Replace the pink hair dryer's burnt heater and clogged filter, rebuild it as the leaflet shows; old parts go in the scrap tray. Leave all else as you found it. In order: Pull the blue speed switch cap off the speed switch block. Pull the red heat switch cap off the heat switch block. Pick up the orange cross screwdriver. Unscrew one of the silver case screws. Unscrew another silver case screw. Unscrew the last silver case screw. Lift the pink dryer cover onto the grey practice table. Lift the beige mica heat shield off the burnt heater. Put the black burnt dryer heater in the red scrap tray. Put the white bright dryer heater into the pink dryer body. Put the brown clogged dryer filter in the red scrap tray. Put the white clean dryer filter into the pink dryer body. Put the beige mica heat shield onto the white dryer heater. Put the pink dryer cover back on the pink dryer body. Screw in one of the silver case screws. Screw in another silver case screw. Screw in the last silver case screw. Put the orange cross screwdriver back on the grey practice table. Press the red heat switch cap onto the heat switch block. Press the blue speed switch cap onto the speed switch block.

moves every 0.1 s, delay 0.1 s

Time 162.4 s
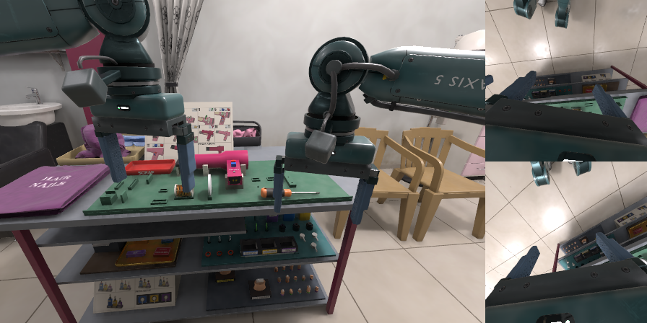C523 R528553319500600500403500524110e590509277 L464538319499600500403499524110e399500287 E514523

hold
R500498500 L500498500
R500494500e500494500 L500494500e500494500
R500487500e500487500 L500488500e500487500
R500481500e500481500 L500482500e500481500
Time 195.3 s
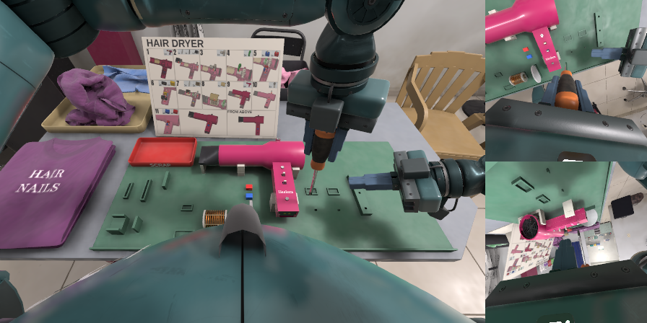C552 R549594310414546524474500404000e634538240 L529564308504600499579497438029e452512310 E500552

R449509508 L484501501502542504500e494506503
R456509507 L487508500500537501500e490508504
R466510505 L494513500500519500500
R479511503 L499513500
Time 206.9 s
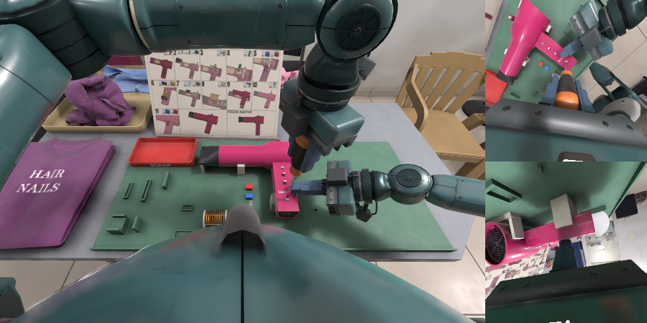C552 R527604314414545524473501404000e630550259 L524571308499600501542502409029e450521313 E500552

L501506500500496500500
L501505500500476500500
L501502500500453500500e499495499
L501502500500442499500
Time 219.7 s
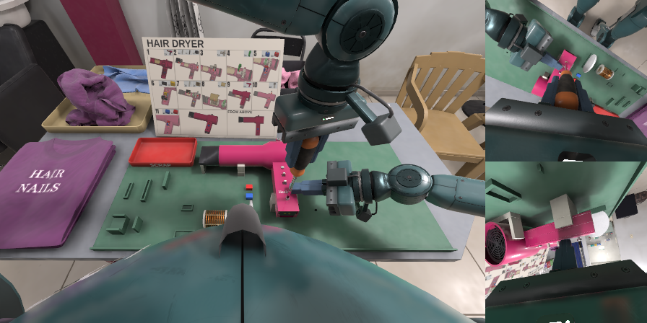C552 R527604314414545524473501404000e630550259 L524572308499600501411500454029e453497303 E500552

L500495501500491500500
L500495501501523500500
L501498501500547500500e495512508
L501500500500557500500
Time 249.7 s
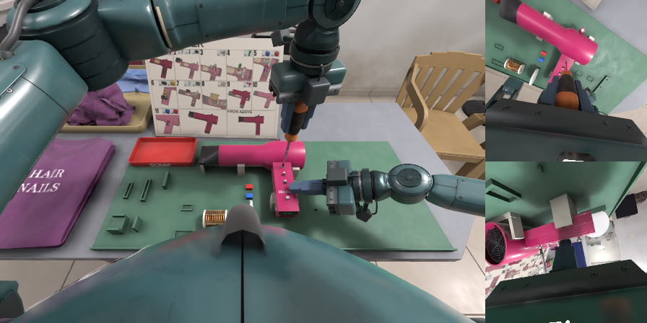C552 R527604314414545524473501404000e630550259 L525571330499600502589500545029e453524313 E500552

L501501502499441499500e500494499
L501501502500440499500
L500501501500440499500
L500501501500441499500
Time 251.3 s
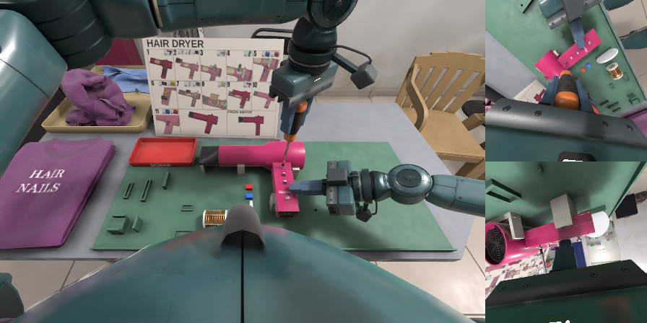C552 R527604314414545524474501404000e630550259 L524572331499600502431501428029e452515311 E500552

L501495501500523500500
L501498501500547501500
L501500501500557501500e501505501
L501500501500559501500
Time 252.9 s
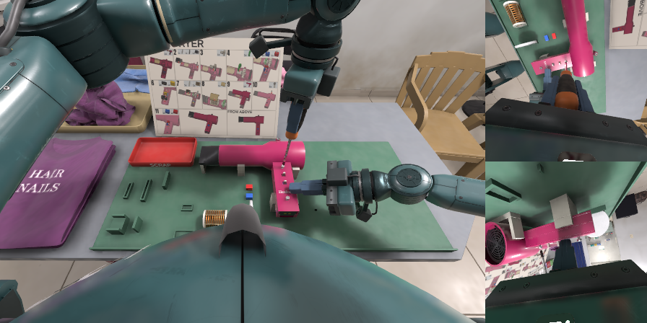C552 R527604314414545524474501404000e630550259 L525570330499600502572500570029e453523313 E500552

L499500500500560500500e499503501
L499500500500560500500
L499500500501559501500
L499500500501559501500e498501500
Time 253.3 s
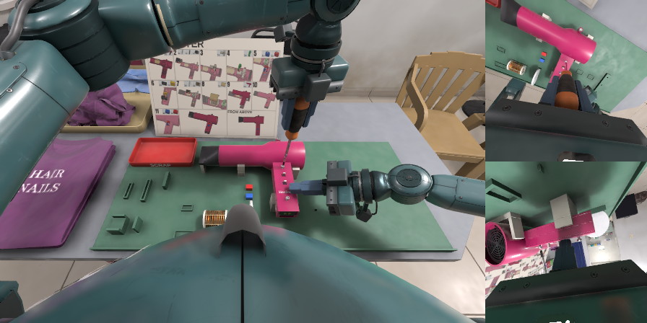C552 R527605314414545524474501404000e630550259 L525570330499600502600501499029e453526313 E500552

L500500500500559500500
L499500500500555500500
L499500500500535500500
L500500500500513500500
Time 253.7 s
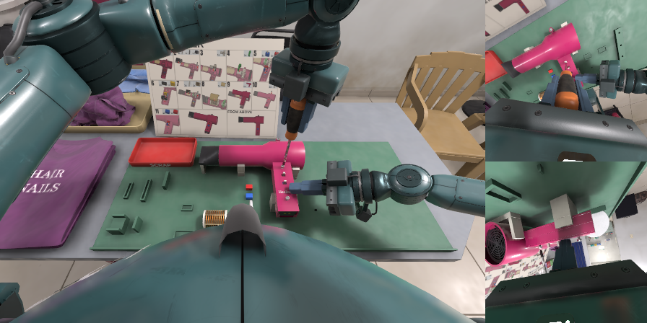C552 R527604314414545524474501404000e630550259 L524570330500600502568502427029e452527313 E500552

hold
hold
L500504501
L499507501500496500500
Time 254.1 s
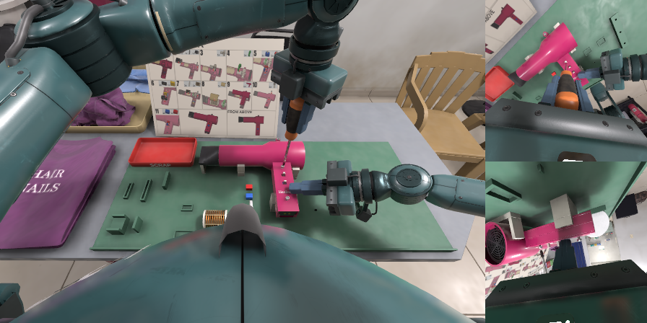C552 R527604314414545524474501404000e630550259 L524571330500600502564502423029e452527313 E500552

L500505500500477500500e500499500
L501501499500455500500e500495499
L501501499499445500500
L501501500499443500500
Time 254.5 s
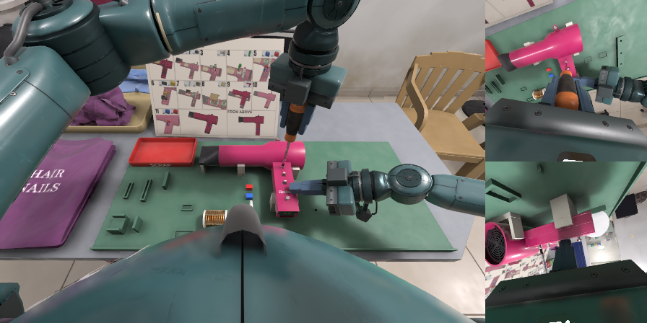C552 R527604314414545524473501404000e630550259 L524571330499600502595501469029e452526313 E500552

L501501500499443499500e502497500
L501501500499443499500
L501501500499443499500
L502501500499443500500e502498499
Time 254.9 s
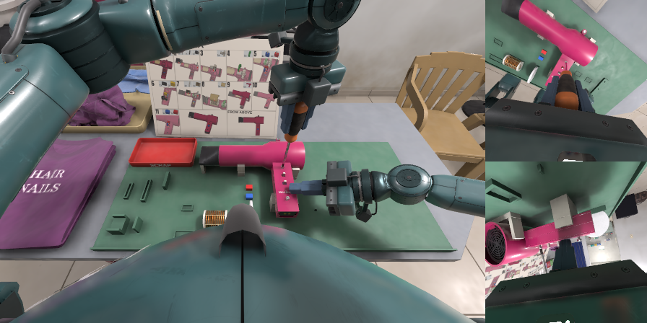C552 R527605314414545524474501404000e630550259 L525572330499600503580499560029e452525313 E500552

L502501501499443500500
L501501501499442499500e500495499
L501501501499442499500
L501501501500443499500
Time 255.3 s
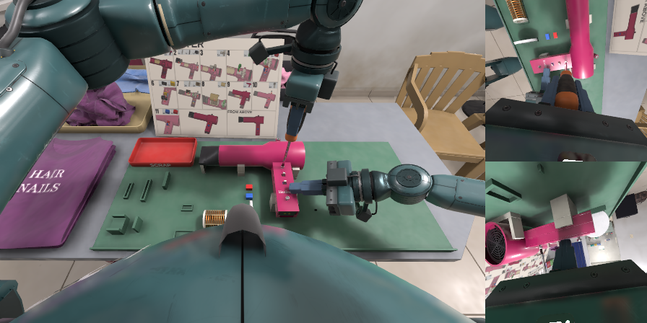C552 R527604314414545524474501404000e630550259 L525571331499600502518498598029e453523313 E500552

L501501501500443499500
L500501502500443499500e498495499
L500501502499443498500
L500501502500443499500
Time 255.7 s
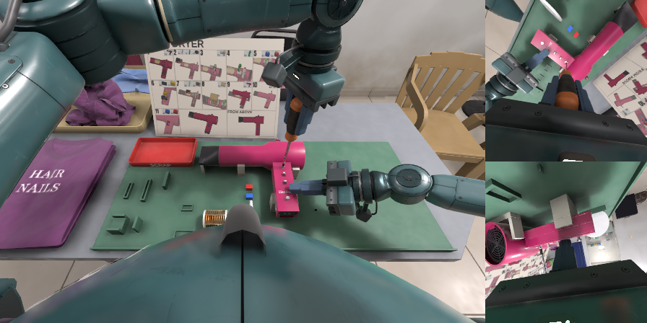C552 R527605314414545524474501404000e630550259 L525572331499600502438498578029e453522313 E500552

L500501501500443499500e499495499
L499501501500442499500
L499501501500442499500
L499501501500443499500e498494499
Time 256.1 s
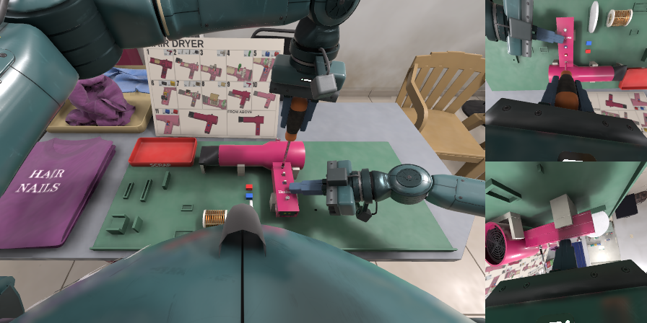C552 R527604314414545524474501404000e630550259 L525571331499600502400499504029e453520312 E500552

L499501501500443499500
L499501500500447499500
L500501500500466499500
hold
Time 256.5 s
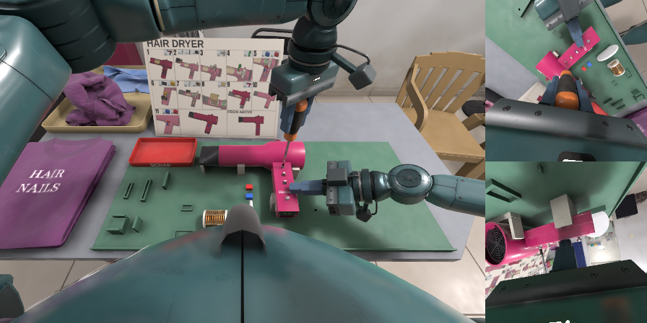C552 R527604314414545524473501404000e630550259 L524571331499600501422500438029e452518312 E500552

hold
hold
L501493501501507500500
L501486501501515500500
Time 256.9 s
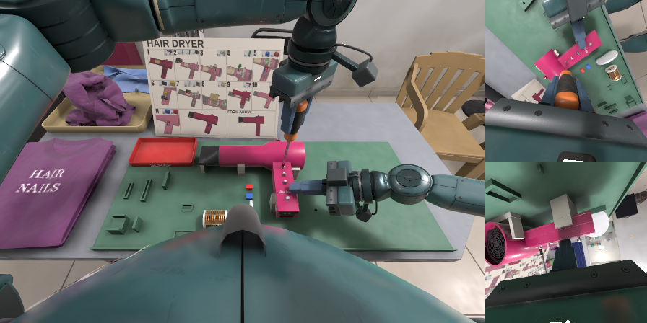C552 R527604314414545524474501404000e630550259 L524571331499600502420500439029e452517312 E500552

L501483501500531500500e502493498
L501486501500545501500e502495498
L501489503500552501500e503499499
L501492505500553501500e503503500
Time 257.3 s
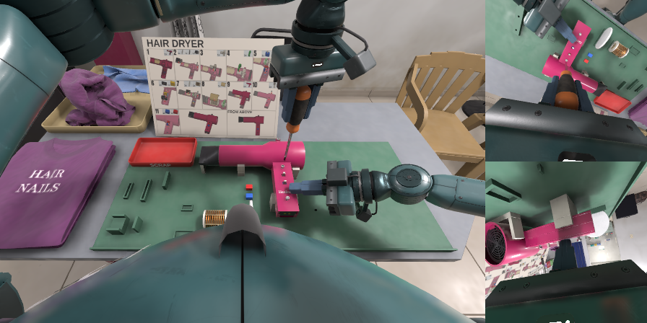C552 R527604314414545524474501404000e630550259 L525564331499600502400499494029e453516311 E500552

L501496509500552501500e504504500
L501499511500552500500
L501500513500553500500
L501501513500553501500
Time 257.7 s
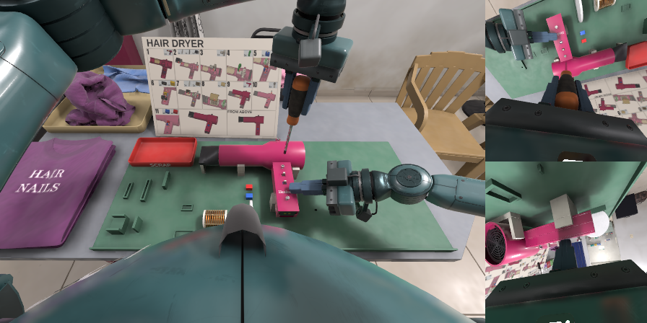C552 R527604314414545524474501404000e630550259 L525563336500600501425499567029e455518311 E500552

L501500513501553501500e507504500
L501500512501553500500e505502500
L501500512501553500500e506502500
L500500512500553501500e506503499
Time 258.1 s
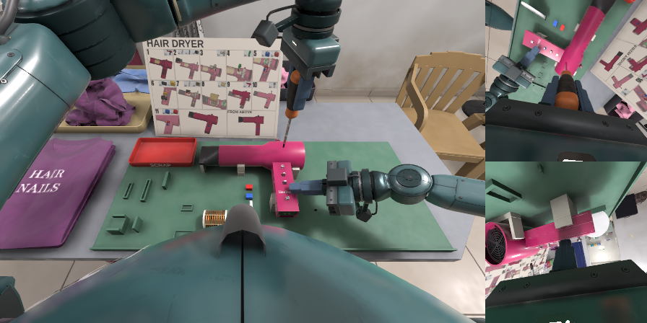C552 R527604314414545524473501404000e630550259 L525563341499600502495498600029e458520311 E500552

L500500513500553501500e507502499
L500500513500553500500e506502499
L500500513501554500500e506502499
L499500513501554501500e508503499
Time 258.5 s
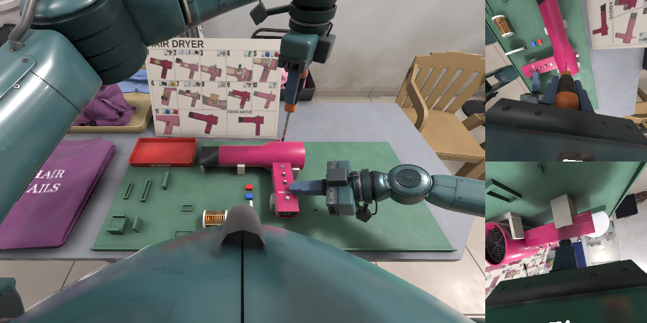C552 R527604314414545524473501404000e630550259 L525563347500600502567499574029e460521311 E500552

L499500513501553501500e508502499
L499501513500553501500e508501498
L499501513500553500500e508501498
L499502512500552500500e507502498
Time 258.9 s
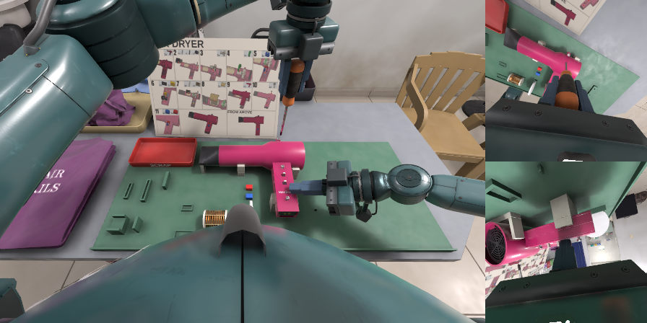C552 R527604314414545524473501404000e630550259 L525563352499600501600501504029e464522310 E500552

L500505511501545500500e507502499
L500509509501535501500
L500513505500520501500
L500514502500508500500
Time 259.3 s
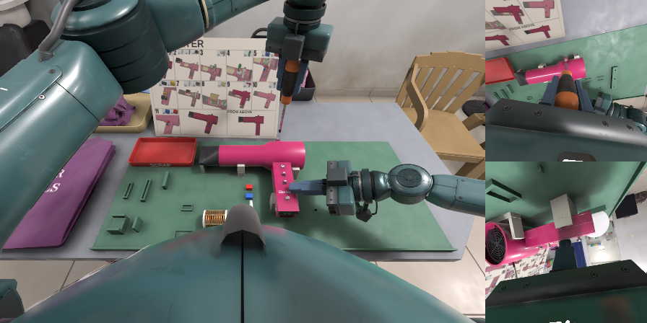C552 R527604314414545524473501404000e630550259 L525568356499600502588502453029e467524310 E500552

L500509501
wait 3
L500500500
hold
hold
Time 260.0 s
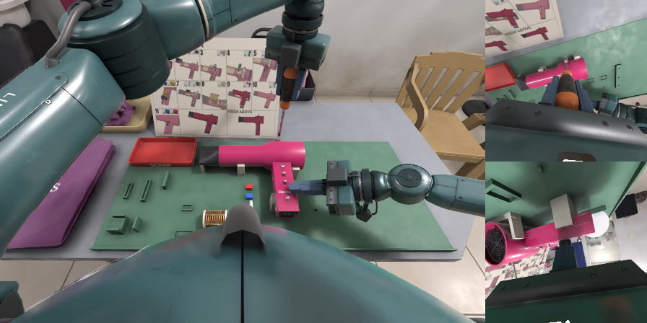C552 R527604314414545524473501404000e630550259 L525569356499600502588502453029e466525310 E500552

L500507501499500500500
L500513501499496500500
L501510501499475500500
L501503501500453500500
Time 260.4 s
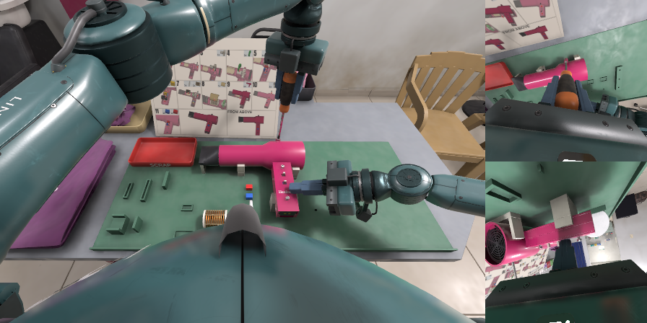C552 R527604314414545524473501404000e630550259 L525572356499600501594501467029e466527310 E500552

L501503500500443500500
L501502501500441500500e501498499
L500502501499440499500
L500502501499440499500
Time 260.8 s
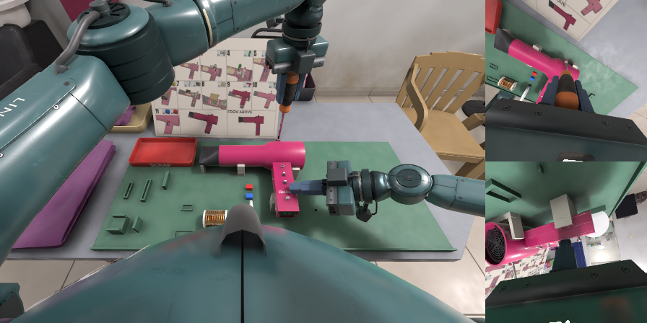C552 R527605314414545524474501404000e630550259 L525573356499600501586500550029e467527310 E500552

L501502501499441500500
L501502501499441500500e504498499
L500502501500441500500
L500502501500441500500
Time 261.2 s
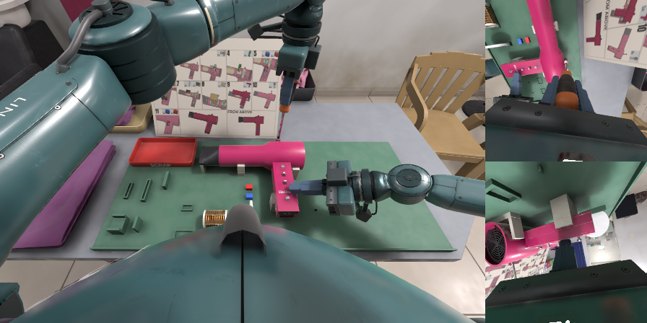C552 R527604314414545524474501404000e630550259 L525572357499600501505499600029e467526310 E500552

L500502501499440499500
L499502501499440499500
L499502501500441500500e499498500
L500502501499441500500
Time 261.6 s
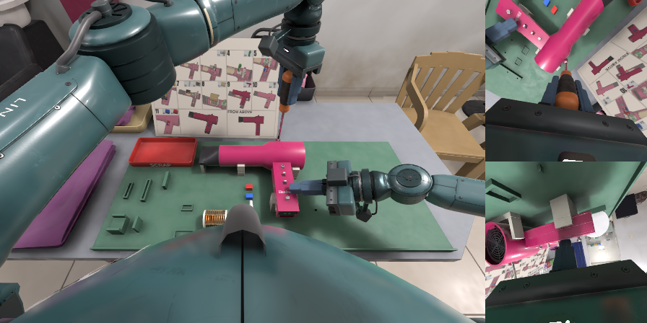C552 R527605314414545524474501404000e630550259 L525573357499600501426498567029e467527310 E500552

L499502501499441500500
L499502500500441500500
L499502500500440499500e497498502
L499502500500440499500
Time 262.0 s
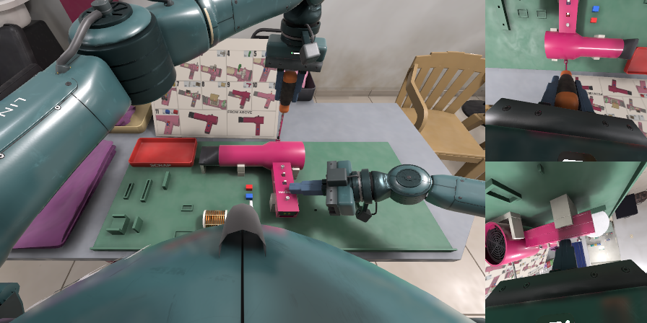C552 R527605314414545524473501404000e630550259 L524572357499600501400499496029e467526310 E500552

L499502500500441500500
L500502500500441500500
L500502500500440500500e499498500
L500501500500445500500
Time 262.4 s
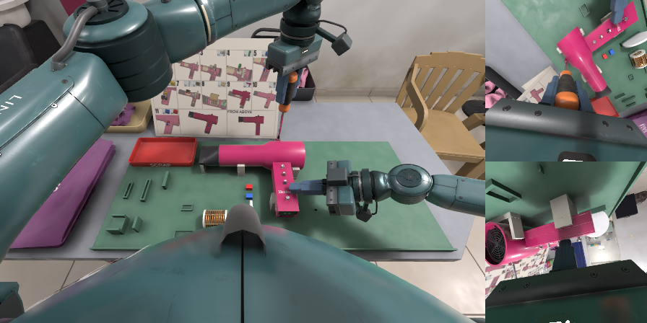C552 R527604314414545524474501404000e630550259 L524572357499600501440500420029e466526310 E500552

L500498500500466499500
L500495500500491500500
L500494501500522500500
L501497501500547500500
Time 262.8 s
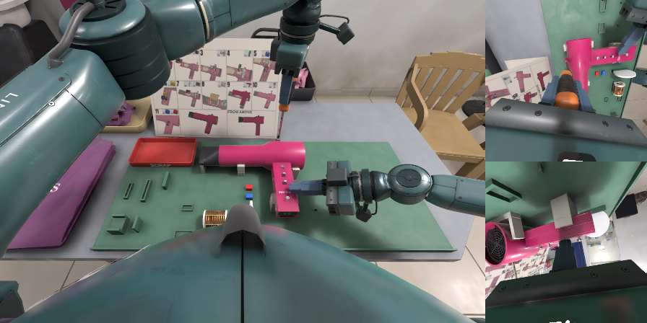C552 R527605314414545524474501404000e630550259 L524571356499600501453501412029e466525310 E500552

L500500501500557500500e501499500
L500501501500559500500
L500500501500559500500
L501500501500559501500
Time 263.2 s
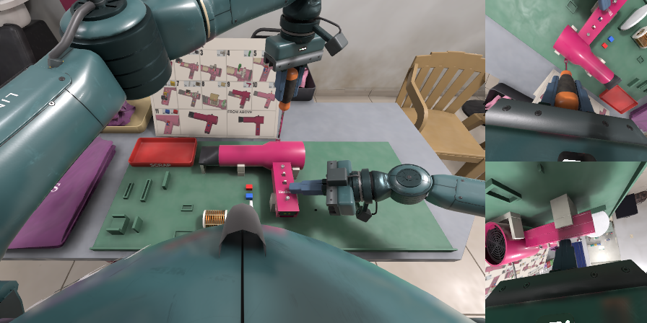C552 R527604314414545524474501404000e630550259 L524571357500600501402500478029e467526310 E500552

L502500501500559501500e504499498
L501500500500559500500
L501500500500559500500
L500500500500560500500
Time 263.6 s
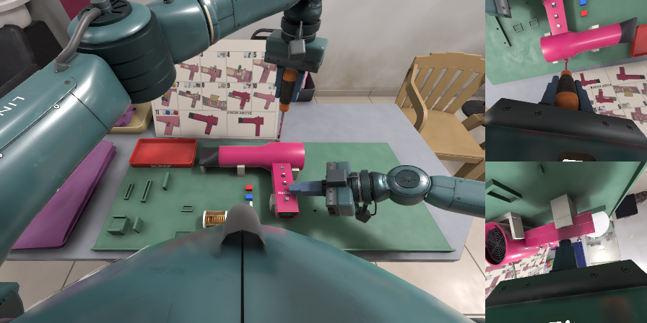C552 R527605314414545524473501404000e629550259 L525572357499600501421499561029e468527310 E500552

L501500500500560500500e502498499
L501500499500559500500
L501500499501559500500
L500500499500559500500
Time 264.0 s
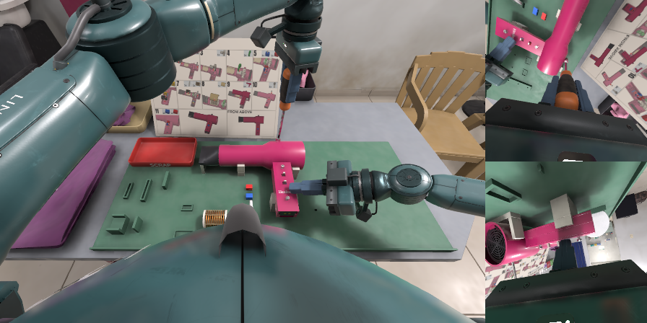C552 R527604314414545524474501404000e630550259 L525571356500600501509499600029e467526310 E500552

L500500500500559501500
L500500500500559500500e500499500
L500500499500560500500
L499500500501560500500
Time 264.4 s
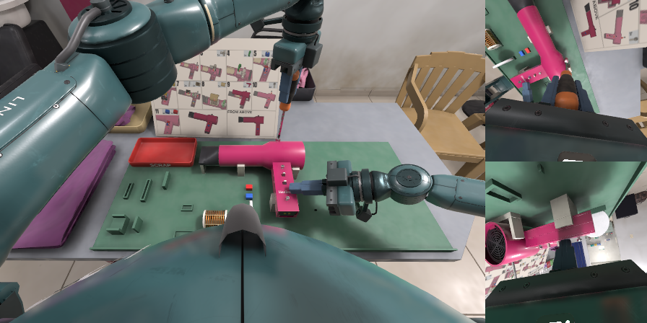C552 R527605314414545524474501404000e629550259 L525571356499600501576500565029e467526310 E500552

L500500500500559500500
L500500500500559500500e499498500
L499500500500559500500
L498500500500555500500
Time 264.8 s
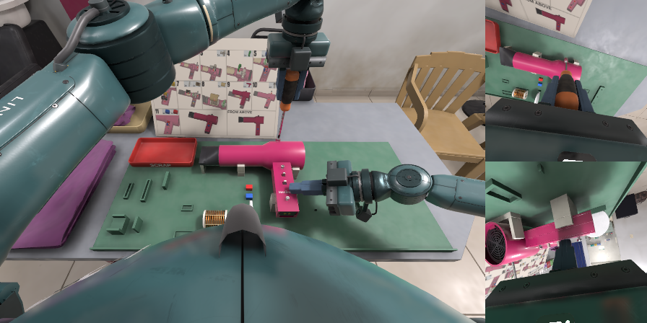C552 R527605314414545524474501404000e629550259 L525571356499600501598501482029e467526310 E500552

L499500500500535500500
L500500500500513500500
hold
L501500500500500500500
